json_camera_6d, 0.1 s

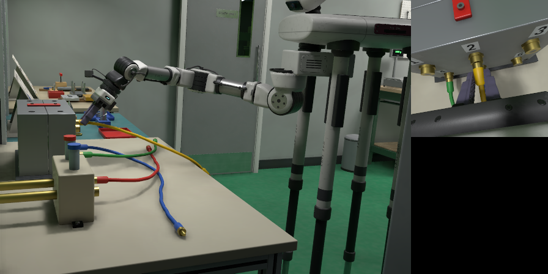R -402 -54 1493, -61 79 -8, -38 -21 90, 17. Base. Camera 1281, 6 -98 -21
{"arm": {"position": [-0.402, -0.054, 1.493], "rotation": [-0.691, -0.582, -0.430, -0.383, -0.210, 0.900], "gripper": 0.017}, "base": [0.000, 0.000, 0.000]}

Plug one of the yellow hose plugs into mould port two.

{"arm": {"position": [-0.402, -0.054, 1.493], "rotation": [-0.691, -0.582, -0.429, -0.382, -0.211, 0.900], "gripper": 0.035}, "base": [0.000, 0.000, 0.000]}
